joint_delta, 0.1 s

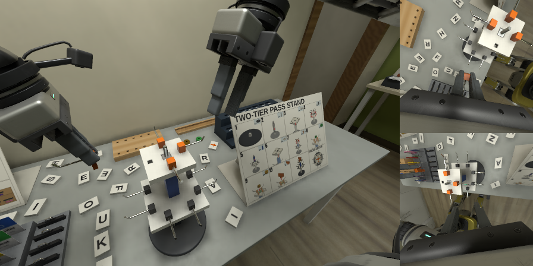R joints 136 59 -104 113 -41 89 43, 321 -173 1137, -10 37 -92, 23 -89 -38, 36. L joints 119 35 -98 108 119 -77 -7, 386 57 1064, 2 -25 -97, -98 -21 4, 13. Torso joints 374. Base. Head -25 37. Camera 119 -36 1262, 73 -33 -60, -42 -91 0

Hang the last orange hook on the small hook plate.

R501500501499501501500500 L512438536490521524515487 T499 B500500500
